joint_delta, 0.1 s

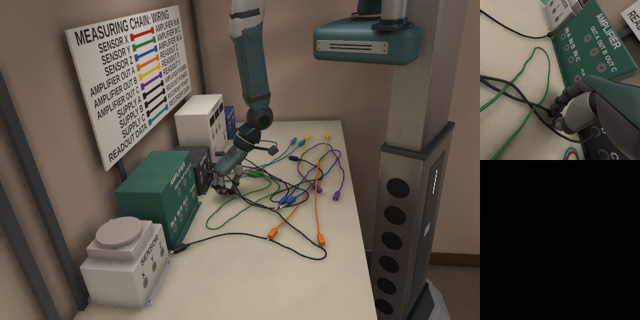R joints -59 79 106 -43 -16, 297 397 17, 17 -5 -98, 32 95 0, 14, tips 12 29 124, 23 56 126, 10 60 124. Torso joints 848. Base. Camera -381 1036 567, 62 -65 -44, -75 -66 -9

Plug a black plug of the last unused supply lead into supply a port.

R500500500500500520t501493499i501516499m498509500 B500500500
